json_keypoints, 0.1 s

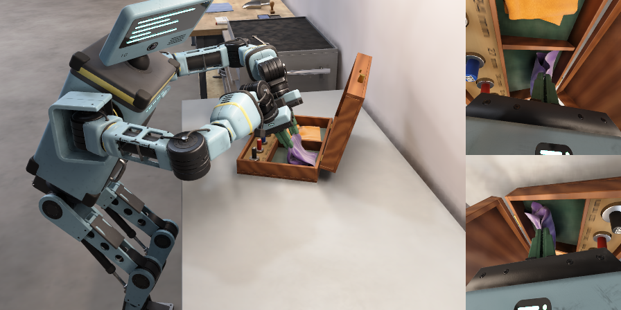R 606 -40 93, 45 25 -86, -89 8 -44, 2. L 615 55 93, 39 -33 -86, 89 -8 44, 2. Base. Camera 724 -1434 794, -18 87 -47, 98 19 -4
{"right": {"points": [552.6, -70.1, 196.3, 616.0, -41.3, 98.0, 596.2, -39.6, 88.2]}, "left": {"points": [568.1, 94.8, 195.9, 625.3, 54.2, 97.8, 605.2, 56.1, 87.9]}, "base": [0.0, 0.0, 0.000]}

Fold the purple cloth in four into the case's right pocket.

{"right": {"points": [546.9, -69.3, 190.8, 604.6, -39.9, 89.3, 586.3, -38.1, 81.4]}, "left": {"points": [565.3, 95.2, 191.0, 615.3, 55.0, 89.1, 596.8, 56.9, 81.3]}}
